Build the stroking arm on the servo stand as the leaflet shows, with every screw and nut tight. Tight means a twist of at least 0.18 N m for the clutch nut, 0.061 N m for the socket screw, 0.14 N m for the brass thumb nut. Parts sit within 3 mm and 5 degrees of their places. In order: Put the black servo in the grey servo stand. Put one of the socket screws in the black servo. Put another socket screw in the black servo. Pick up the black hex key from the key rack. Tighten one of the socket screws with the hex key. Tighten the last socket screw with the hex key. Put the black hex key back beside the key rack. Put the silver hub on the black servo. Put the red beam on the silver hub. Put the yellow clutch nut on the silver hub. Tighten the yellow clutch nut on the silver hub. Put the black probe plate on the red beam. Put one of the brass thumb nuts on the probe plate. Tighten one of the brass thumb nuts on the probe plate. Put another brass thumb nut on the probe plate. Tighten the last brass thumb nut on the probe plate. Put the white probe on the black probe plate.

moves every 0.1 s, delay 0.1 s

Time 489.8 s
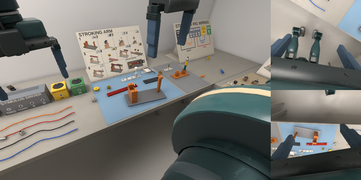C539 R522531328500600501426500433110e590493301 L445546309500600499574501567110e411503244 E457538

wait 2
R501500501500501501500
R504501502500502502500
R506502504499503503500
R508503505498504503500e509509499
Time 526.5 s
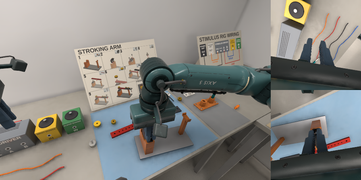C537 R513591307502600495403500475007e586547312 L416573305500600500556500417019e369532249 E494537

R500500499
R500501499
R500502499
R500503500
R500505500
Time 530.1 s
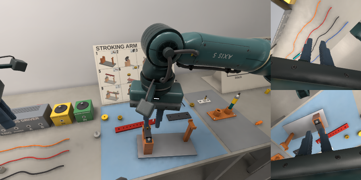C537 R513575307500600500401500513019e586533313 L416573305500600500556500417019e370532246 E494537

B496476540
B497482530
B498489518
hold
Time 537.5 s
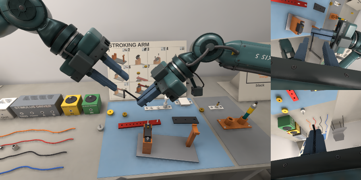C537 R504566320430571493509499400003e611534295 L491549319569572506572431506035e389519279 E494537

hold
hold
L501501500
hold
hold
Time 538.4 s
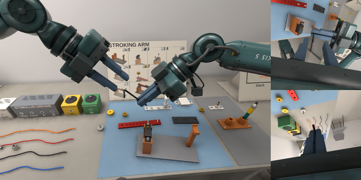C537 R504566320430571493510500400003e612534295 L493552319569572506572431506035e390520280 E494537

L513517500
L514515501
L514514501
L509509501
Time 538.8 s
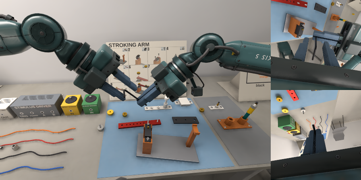C537 R504566320430571493510500400003e612534295 L498558319569572507572431506035e392520283 E494537

hold
hold
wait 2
L500500500500500500465
hold
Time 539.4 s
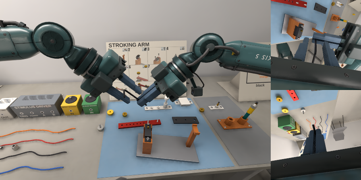C537 R504566320430571493510500400003e612534294 L500561319569572507572431506035e394521284 E494537

hold
hold
hold
hold
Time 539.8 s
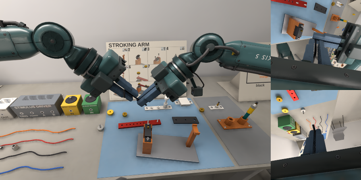C537 R504566320430571493510500400003e612534294 L500561319569572507572431506006e394521284 E494537

hold
hold
R500500500500500500523
hold
hold
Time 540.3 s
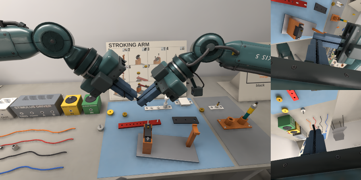C537 R504566320429571493510500400007e612534294 L500561319569572507572431506004e394521284 E494537

hold
hold
hold
R504496501
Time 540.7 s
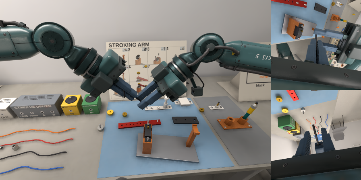C537 R504566320430571493510500400026e612534294 L500561319569572507572431506004e394521284 E494537

R512488502
R522478503
R529472503
R524475503
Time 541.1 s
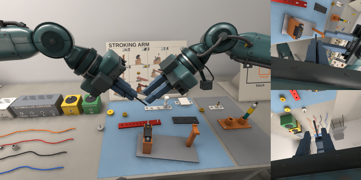C537 R513558321429570493510500400026e616533289 L500561319569572507572431506004e394521284 E494537

R512487501500500499500
hold
hold
hold
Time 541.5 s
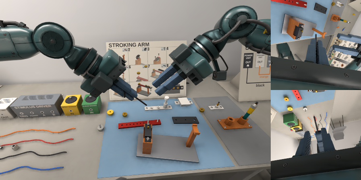C537 R516555322430571493509500400026e617533288 L500561319569572507572431506004e394521284 E494537

hold
R518503492502489493500
R537505484503478485500
R548507480505474482500
R549509480507473483500e506496491 L501500500499498501500
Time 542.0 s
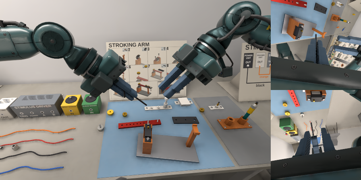C537 R526556317443580483529500404026e618532287 L500561319569572507572431506004e394521284 E494537

R550511481509472483500e508496488 L506501502498489508500e517472500
R551513481510472483500 L513501503496480517500e537448501
R551514482511473485500 L518500503494475521500
R550515484513473486500 L519500502492473521500
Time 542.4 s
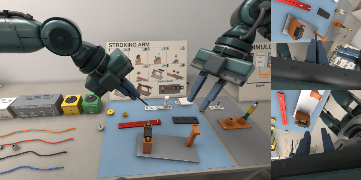C537 R547561309472593477564500423026e623532280 L504561320554583516579444524004e408504285 E494537

R548516485515472487500 L518505501490473520500
R546516486515472489500 L516511500488473519500
R544515487514473492500 L511519498486473517500
R538514488512475495500 L506523497485474516500e549499507
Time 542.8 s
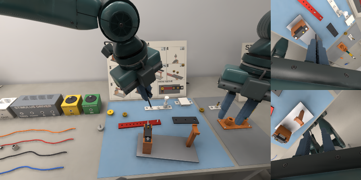C537 R566568302495600492589500454026e630537266 L511564320520596516574474562004e433494287 E494537

R522508492507484497500 L501524497486477513500e538505508
L499521497488482509500e526509508
R500500501 L498513499493490504500
hold
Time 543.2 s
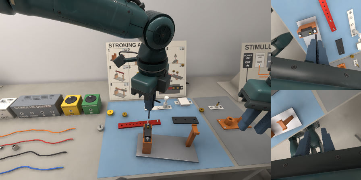C537 R574571299500600500596500472026e632540258 L511573319501600501554499584004e445496290 E494537

hold
R500500499 L500500500500500500500
L500500500
Le493512510
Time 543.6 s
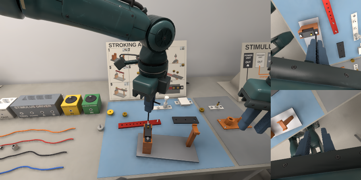C537 R575571299500600500596500472026e632540259 L511573319500600500553500585004e445496290 E494537

Le487525519
Le485533522
L500500500e488535520
L501500500e491536518
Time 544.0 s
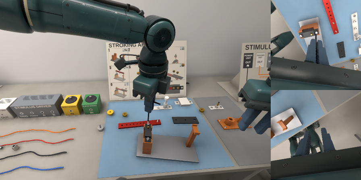C537 R575571299500600500596500472026e633540258 L511573319500600500553500585004e440509298 E494537

Le494539517
Le496540515
L500500500e499542513
Le504543511
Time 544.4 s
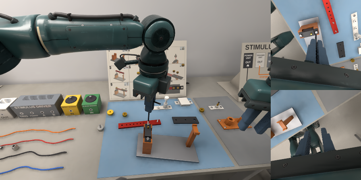C537 R575571299500600500596500472026e633540258 L511573319500600500553500585004e438521303 E494537

Le506541508
Le508541505
Re500499500 L500500500500500500500e510536502
Le507521502
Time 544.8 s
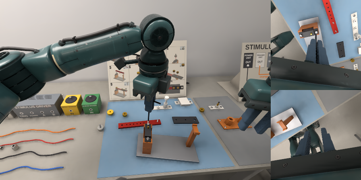C537 R575570299500600500596500472026e632539259 L511572319500600500553500585004e441542307 E494537

hold
hold
hold
L501500500500501500500
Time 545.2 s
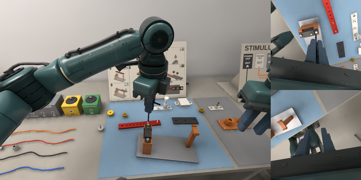C537 R575572299500600500596500472026e633540258 L511574319500600500553500585004e442545307 E494537

Re499500500 L501504500500509501500e498491500
L502509501500516501500e495484499
L501510502499512501500e496486499
L500507501e496492499
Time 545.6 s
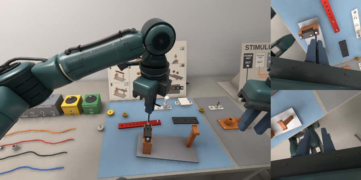C537 R575571299500600500596500472026e632540258 L512576319499600500565501576004e441539307 E494537

L500503500e499498500
Le499501500
hold
hold
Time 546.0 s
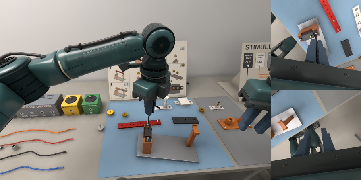C537 R575571299500600500596500472026e633540258 L512577319499600499566502575004e441539307 E494537

L500501500
L500503500e496494499
L500505500e497491499
L500505500e496494499
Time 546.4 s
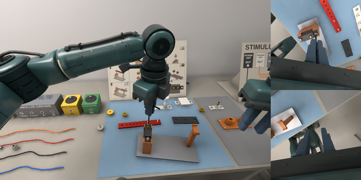C537 R575571299500600500596500472026e633540258 L512578319499600499566502576004e440537307 E494537

L500504500
hold
L500502500500500500500
hold
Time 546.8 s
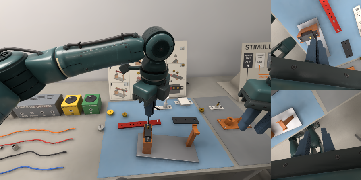C537 R575571299500600500596500472026e633540258 L512579319499600499566501575004e440536307 E494537

L500502500500504500500
L500502500500522500500
L500502500500542500500
L500502500499552499500
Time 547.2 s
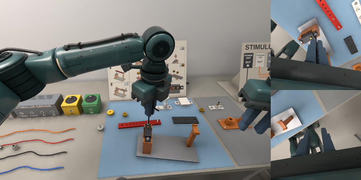C537 R575571299500600500596500472026e633540258 L512579319499600500585501552004e440537307 E494537

L500502500499555500500
L500502500500555500500e499501500
L500502500500555500500
L500502500499555500500
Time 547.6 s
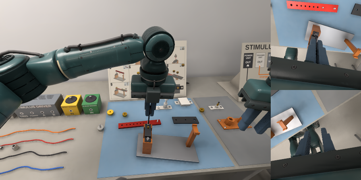C537 R575571299500600500596500472026e633540258 L511579319499600500599501485004e440538307 E494537

L500502501499555500500
L500502500500555500500
L500502500500555499500e497492499
L500502500500555500500
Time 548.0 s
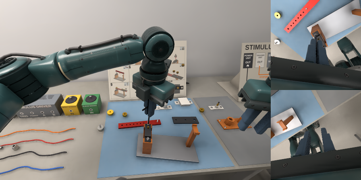C537 R575571299500600500596500472026e633540258 L511579319499600500550500413004e440538307 E494537

L500502501500555500500e500498500
L500502500500555500500
L500502500500555500500
L500502500500555500500e500502500
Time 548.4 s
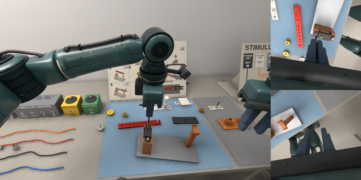C537 R575571299500600500596500472026e633540258 L511579319499600500472500404004e440538307 E494537

L500502500500555500500
L500502500500554500500
L500502500500554500500
L500502500499555500500
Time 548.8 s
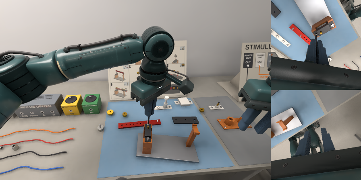C537 R575571299500600500596500472026e633540258 L511579319499600500412499453004e440539307 E494537

L500502500499555500500e499502500
L500502500500555500500
L500502500500555500500e498491499
L500502500500555500500
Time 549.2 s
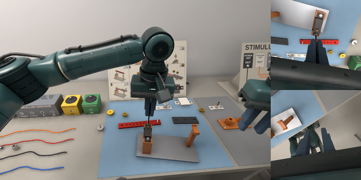C537 R575571299500600500596500472026e633540258 L512579319499600500405499530004e440538307 E494537

L500502500500554500500e500499500
L500502500500554500500
L500502500499551500500
L500502500499533500500
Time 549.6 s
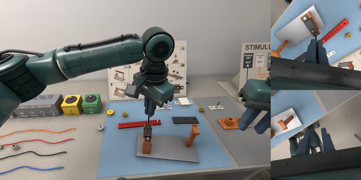C537 R575571299500600500596500472026e633540258 L511579319499600500453500588004e440538307 E494537

hold
L500502500500502500500
hold
hold
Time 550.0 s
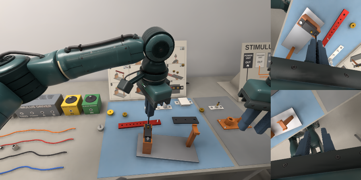C537 R575571299500600500596500472026e633540258 L511579319499600500464500593004e440538307 E494537

L500499500500497500500
L500496500500491500500e498494499
L500495500500474500500
L500497500500456500500
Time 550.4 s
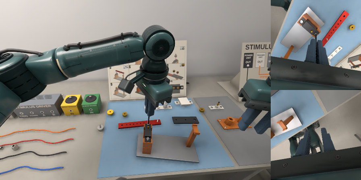C537 R575571299500600500596500472026e633540258 L511577319499600500448500585004e440536307 E494537

L500498500500447500500
L500499500500446500500e498494499
L500499500500446500500
L500499501500445500500
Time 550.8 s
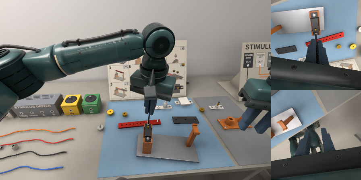C537 R575571299500600500596500472026e632540258 L511577319499600500403499524004e440534306 E494537

L500499501500445500500
L500499500500445501500e499494499
L500499499500445501500
L500499500500445500500
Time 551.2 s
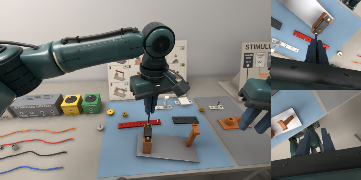C537 R575571299500600500596500472026e633540258 L512577319499600500416499446004e440533306 E494537

L500500500500446500500e499494499
L499500500500446500500
L500499500500445500500
L500499500500445500500e500494499
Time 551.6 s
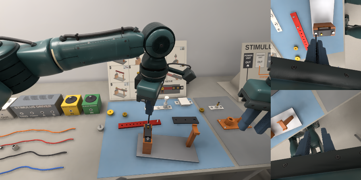C537 R575571299500600500596500472026e633540258 L511577319499600500480499402004e439531306 E494537

L500500500500445500500
L500500500500445500500e500491498
L500500500500445500500
L500500500500445500500
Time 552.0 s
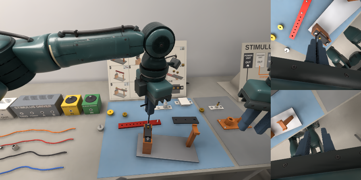C537 R575571299500600500596500472026e633540258 L511576319499600500557500418004e439527305 E494537

L500501500500445500500e500492498
L500500500500445500500
L500500500500445500500
L500501500500445500500e501491498
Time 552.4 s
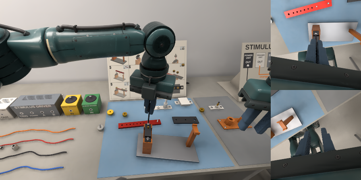C537 R575571299500600500596500472026e632540258 L511577319499600500599501485004e439524304 E494537

L500500500500445500500
L500500499500446500500
L500501500500446500500e501489496
L500501500500449500500
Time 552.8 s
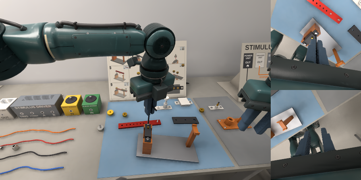C537 R575571299500600500596500472026e633540258 L511577319499600499580501560004e439520303 E494537

L500501500500467500500
hold
L500501500500498500500
hold
